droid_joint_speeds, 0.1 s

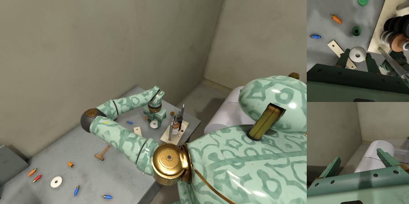R joints 26 4 13 144 148 106 145, 520 -341 1008, 92 -20 -34, -21 -98 2, 110. L joints 108 58 -98 124 -121 104 -4, 428 243 903, -1 0 -100, -60 -80 1, 49. Torso joints 242. Base. Camera -115 312 1594, 72 -8 -69, -11 -99 1

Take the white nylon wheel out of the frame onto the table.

[0.02, 0.02, 0.00, 0.01, -0.01, 0.04, -0.01, 0.00, -0.36, 0.04, -0.28, -0.15, -0.23, -0.55, 0.11, 0.65, -0.006, 0.000, 0.000, 0.00]
